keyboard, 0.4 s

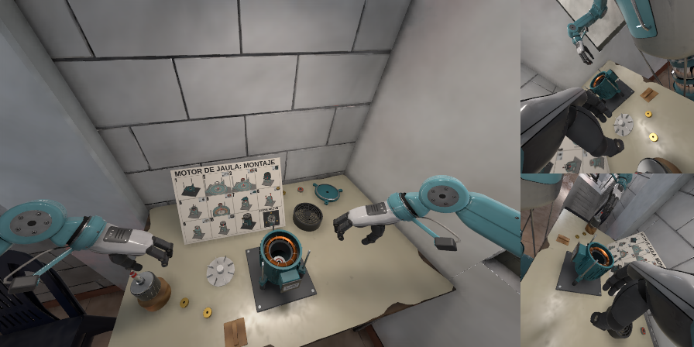R 259 444 261, 1 100 0, -95 0 30, 45, tips 15 17 124, 21 77 126, 4 77 125. L -266 437 189, 6 100 0, -97 5 -23, 45, tips 15 -16 124, 21 -77 126, 4 -76 125. Base. Camera 1430, 0 63 78, 100 0 0

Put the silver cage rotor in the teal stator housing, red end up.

R> x1 L> a55 f8 s11 i1 e1 j4
